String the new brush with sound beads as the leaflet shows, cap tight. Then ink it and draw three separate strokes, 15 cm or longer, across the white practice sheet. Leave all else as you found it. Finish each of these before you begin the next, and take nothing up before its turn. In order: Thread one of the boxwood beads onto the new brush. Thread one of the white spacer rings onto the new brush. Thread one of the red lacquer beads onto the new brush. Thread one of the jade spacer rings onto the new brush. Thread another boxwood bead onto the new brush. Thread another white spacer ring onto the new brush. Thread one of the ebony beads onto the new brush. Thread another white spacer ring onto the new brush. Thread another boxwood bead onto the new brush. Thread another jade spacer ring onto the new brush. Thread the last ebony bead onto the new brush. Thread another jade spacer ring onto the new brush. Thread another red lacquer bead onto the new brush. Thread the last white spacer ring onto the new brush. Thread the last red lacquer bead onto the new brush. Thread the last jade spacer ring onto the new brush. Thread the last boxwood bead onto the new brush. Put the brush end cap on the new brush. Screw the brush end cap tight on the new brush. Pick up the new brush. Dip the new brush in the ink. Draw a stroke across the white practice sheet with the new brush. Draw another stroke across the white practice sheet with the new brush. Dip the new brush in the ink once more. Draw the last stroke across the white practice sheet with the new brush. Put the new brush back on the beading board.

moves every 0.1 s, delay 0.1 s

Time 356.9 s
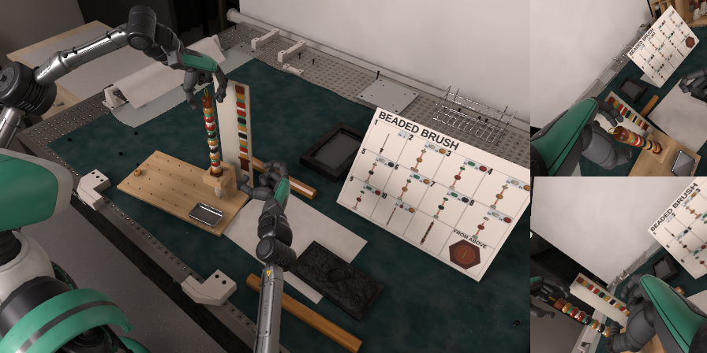C546 R494658407434500575575500566028t516517607i516577608m506544574r490540566l478539560e490673274 L467633439501600500420500440045t515483625i523423626m506423625r490460566l478461560e370621433

L501500500500482500500
L500500500500481500500e507491489
L500500500501481500500e508491488
L499499500501482500500e509492487
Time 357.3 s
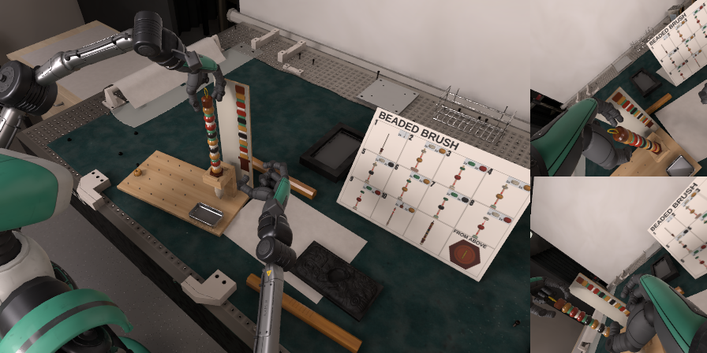C546 R494658408434500575575500566028t516517607i516577608m506544574r490540566l478539560e490673274 L467633439501600500439500420045t515483625i523423626m506423625r490460566l478461560e373618428

L500500499500482501500e511494488
L500499500500481501500e513495488
L500498499500482500500e513495487
L499501499500482500500
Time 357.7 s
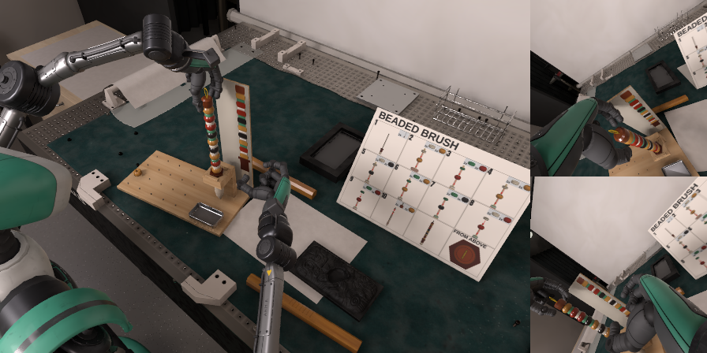C546 R493658407434500575575500566028t516517607i516577608m506544574r490540566l478539560e490673274 L467633439500600500465500406045t515483625i523423626m506423625r490460566l478461560e378615423

L499500500500482500500
L500499501500481500500
L500499500500481500500
L500499499501482501500
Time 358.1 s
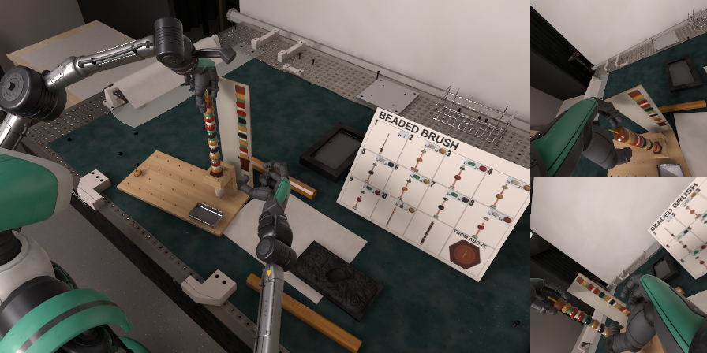C546 R494658408434500575575500566028t516517607i516577608m506544574r490540566l478539560e490673274 L467633439501600500492500400045t515483625i523423626m506423625r490460566l478461560e384615418

L500499500501482501500
L500501500500482500500
L500501500500483500500
L499501500500487500500
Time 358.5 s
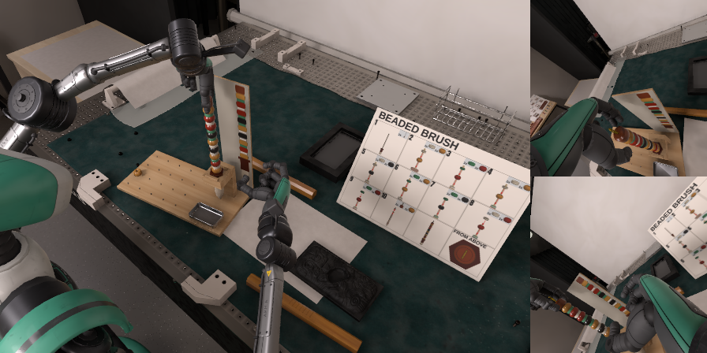C546 R494658408434500575575500566028t516517607i516577608m506544574r490540566l478539560e490673274 L467633439500600500516500401045t515483625i523423626m506423625r490460566l478461560e391617410

L499500499500492500500
hold
hold
hold
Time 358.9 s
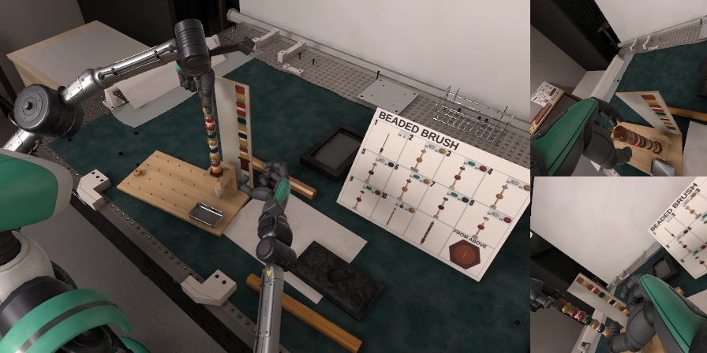C546 R494658408434500575575500566028t516517607i516577608m506544574r490540566l478539560e490673274 L467633439500600500521500402045t515483625i523423626m506423625r490460566l478461560e394618408

hold
Lt500497500i501504500m500503500
Lt500494500i501506500m500505500
Li500507500m500505500
Lt500495500i500507500m500505500
Lt500495500i500507500m500505500
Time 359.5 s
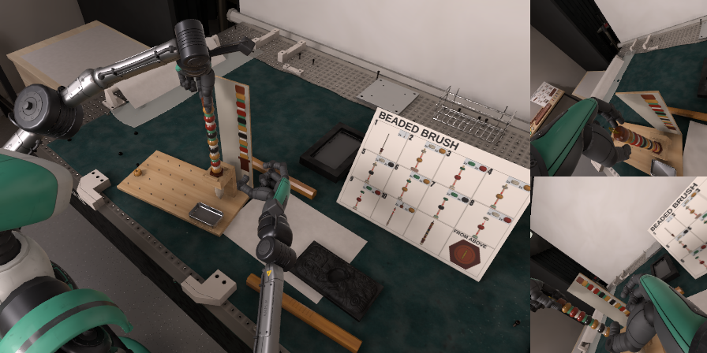C546 R494658408434500575575500566028t516517607i516577608m506544574r490540566l478539560e490673274 L467633439500600500521500402034t515478625i524430626m506428625r490460566l478461560e394618408

Lt500495500i500507500m500505500
Lt500495500i500507500m500505500
Lt500495500i500508499m500505500
Lt500499500i500502499m500505500
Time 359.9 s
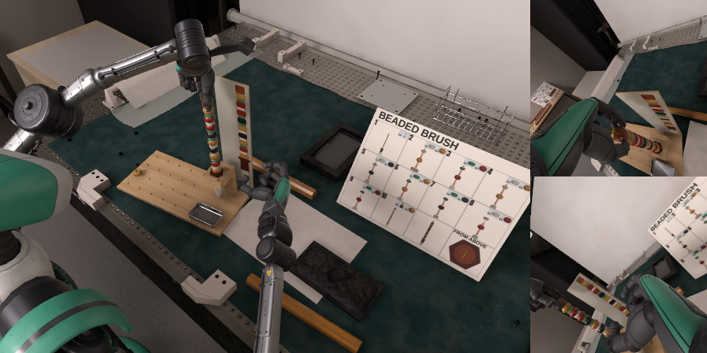C546 R494658408434500575575500566028t516517607i516577608m506544574r490540566l478539560e490673274 L467633439500600500521500402022t515473625i524437626m506435625r490460566l478461560e394618408

L500500500500503500500t500500499m500505500
L500500500500508500500t500496499i499503499m500501500
L500499500500513500500t501484496i498509498m500504498r500500499l501499499
L499499500500516500500t502475493i498513496m500508496r500500497l501500497
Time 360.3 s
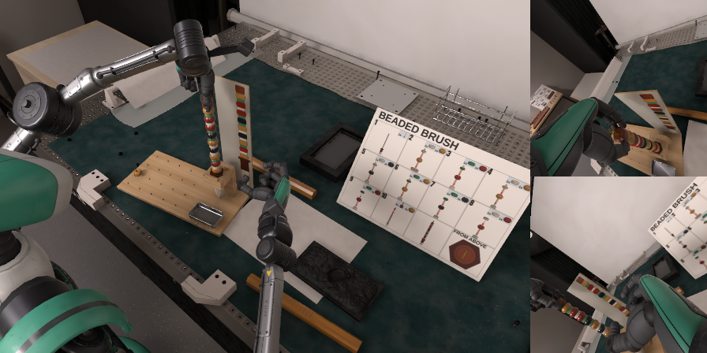C546 R494658407434500575575500566028t516517607i516577608m506544574r490540566l478539560e490673274 L467633439500600500511500401019t515473625i524439626m506438626r490460566l479461560e391617411

L499499500500518500500t502474492i498514495m500510495l501500497
L500499500500519500500i497515495r500500497l501500497
L500499500500519500500m499511495r500500497l501500497
L499499499500519500500t503475491
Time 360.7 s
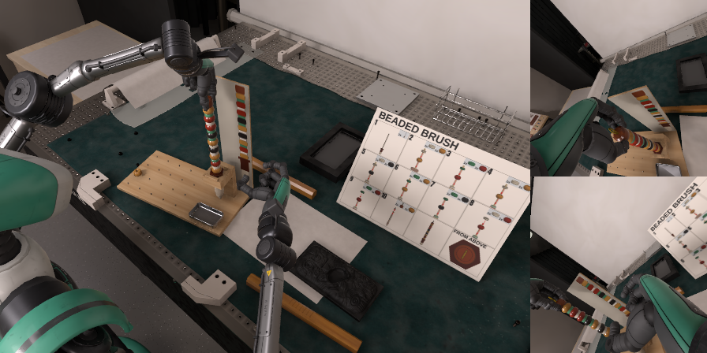C546 R494658408434500575575500566028t516517607i516577608m506544574r490540566l478539560e490673274 L467633439500600500488500401018t515471625i524439626m507438625r490460562l479461556e384616419

L499499499500518500500t503474491i497515494r500500497l500500498
L500499499499518500500i498516494l500500498e485499512
L500499500499519500500t503473490m500511495r500499497l500500498e485500511
L499499500500519499500i497516494l500499498
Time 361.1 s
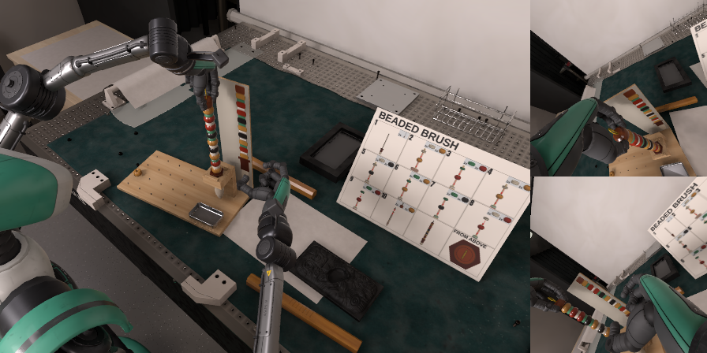C546 R494658408434500575575500566028t516517607i516577608m506544574r490540566l478539560e490673274 L467633439500600500462500407017t515471625i525439626m506439625r490460559l479461554e378616424

L499499500500518499500t503472490i496516494m500512495r500499498
L499499500500518500500t503472489m499512494r500499499l500499499
L500499500500519500500t503471489i496517493r500499499l500499499
L500499499500519500500
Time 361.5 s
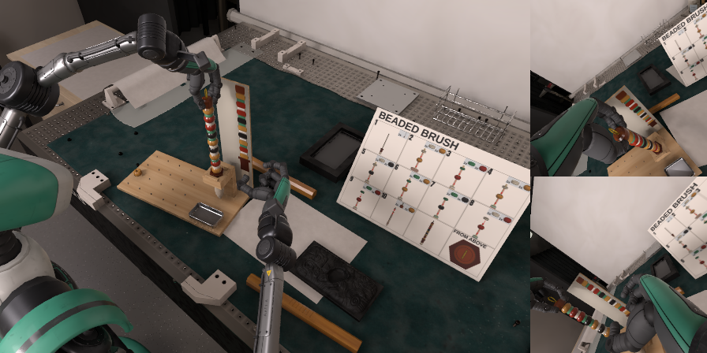C546 R494658408434500575575500566028t516517607i516577608m506544574r490540566l478539560e490673274 L467633439500600500436500423017t515471624i524439626m505439625r490458557l479459552e373619429

L500499499499518500500t504470488i497518493m500512494r499499499l500499499
L499499499499518500500r499499499
L499499500500518500500t504469488i497519493m501513494
L499499500500519500500
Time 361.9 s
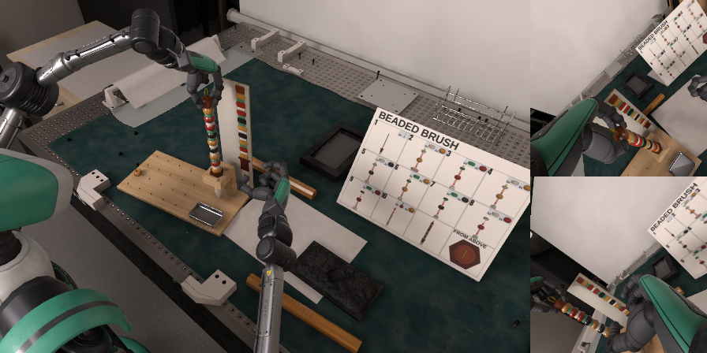C546 R494658408434500575575500566028t516517607i516577608m506544574r490540566l478539560e490673274 L467633439500600500420500440016t515471624i526439626m505439625r490457556l478459551e371622433

L500499499500519500500
L500499499500518499500
L499499500500518500500
L499499500499519500500
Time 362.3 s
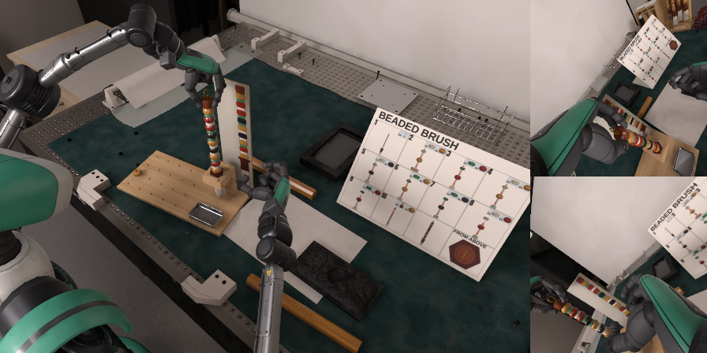C546 R494658408434500575575500566028t516517607i516577608m506544574r490540566l478539560e490673274 L467633439500600500407500463016t515471625i526440626m507439625r490457556l478458551e370626436

L500499500499519500500
L500499500500518500500
L499499499500518500500
L499499499500519500500
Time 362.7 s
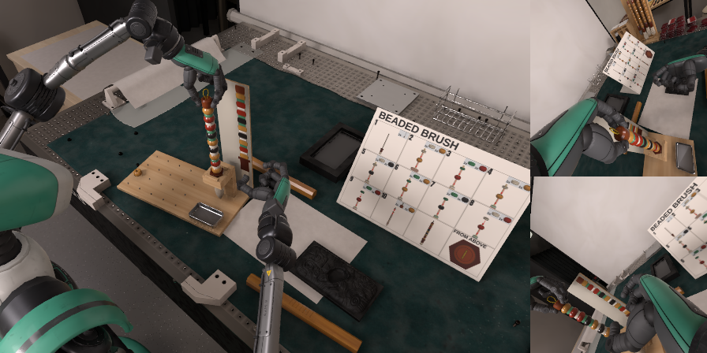C546 R494658408434500575575500566028t516517607i516577608m506544574r490540566l478539560e491673274 L467633439500600500400500492016t515471625i526440626m507439625r490457556l478458551e371629437

L499499500500519500500t505468487i494519492
L499499500500518500500
L499500499500518500500
L500500499500518500500
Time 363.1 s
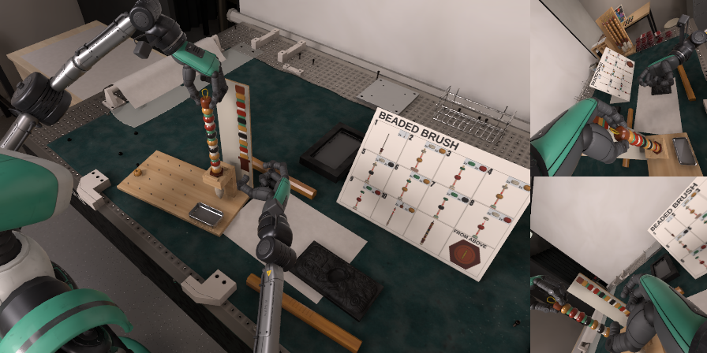C546 R494658408434500575575500566028t516517607i516577608m506544574r490540566l478539560e490673274 L467633439500600500401500516017t515471625i525439626m507439625r490457556l478458551e375631437

L500500500500519500500e511499493
L500500500499519500500e512497491
L499500500500518500500e513496490
L499500499500518500500e515496488
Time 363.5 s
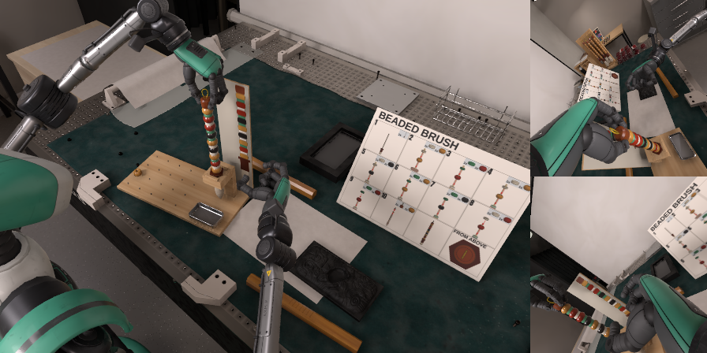C546 R494658408434500575575500566028t516517607i516577608m506544574r490540566l478539560e491673274 L467633439500600499409501541017t515471625i525439626m507439625r490457556l478458551e380630433

L499500499500515500500
L500499500500511501500
hold
hold
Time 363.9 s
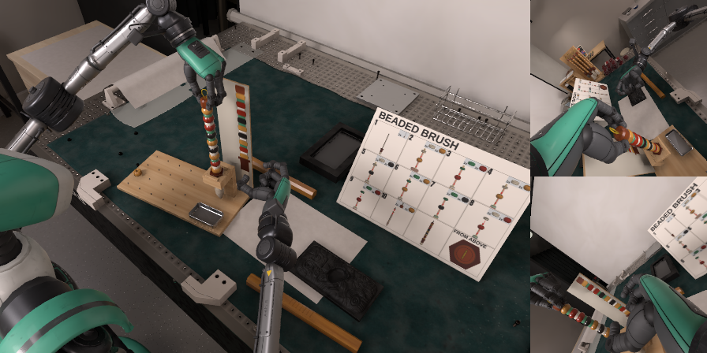C546 R494658408434500575575500566028t516517607i516577608m506544574r490540566l478539560e491673274 L467633439500600499419500558017t515471625i525439626m507439625r490457556l478458551e385629428

L499500500
hold
hold
hold
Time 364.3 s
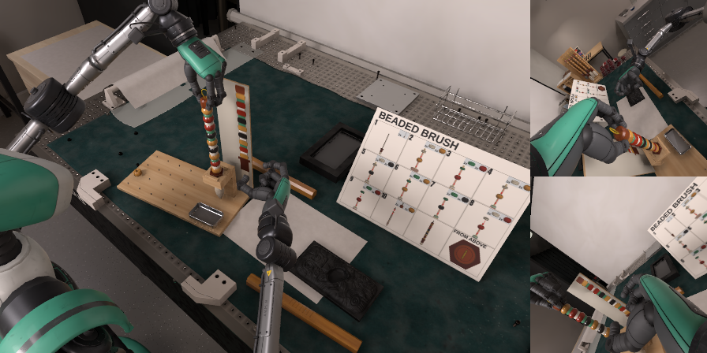C546 R494658407434500575575500566028t516517607i516577608m506544574r490540566l478539560e491673274 L467633439500600500419500558017t515471625i525439626m507439625r490457556l478458551e385629429

hold
hold
L500500500
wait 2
Lt502483495i498510496m499506497
Lt500501500i500501500m500501500
Li500499500m500499500
Lt500501500i500498500m501498500
Lt500501500i499498500m500497500
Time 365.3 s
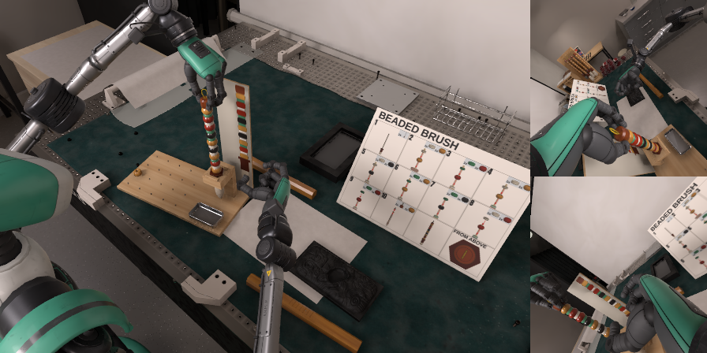C546 R494658408434500575575500566028t516517607i516577608m506544574r490540566l478539560e491673274 L467633439500600500419500558021t515473625i525437626m507438625r490457556l478458551e385629428

Lt500502500i499498500m500497500
Lt500507499i500490499m500491500r500500503l500501503
Lt500511499i500487499m500487500r500501504
Lt500507499m500490500r500502507l501502506
